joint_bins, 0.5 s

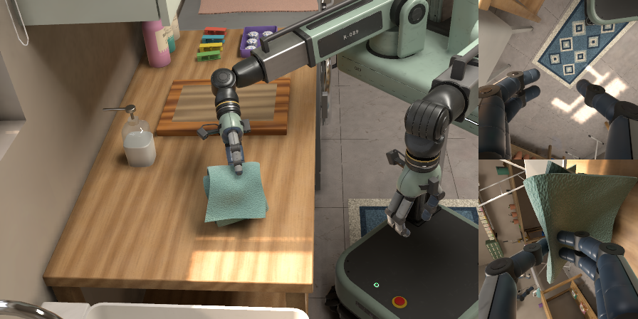R joints 13 82 104 64 -70 91, 675 -108 131, 47 76 -45, -24 -38 -89, 7, tips 0 -17 145, 12 6 143, -12 7 143. L joints 15 101 95 0 -101 -25, 545 292 167, 0 0 -100, -99 17 0, 44, tips 0 31 145, 12 -30 147, -12 -30 146. Torso joints 682. Camera 1302 800 1051, -45 -64 -62, -77 63 -9

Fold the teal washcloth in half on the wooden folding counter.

143 117 123 131 119 111 0 128 128 128 128 128 128 128 128 128 128 128 128 128 128 128 89 128 128 128 128 128 128 128 128 128 128
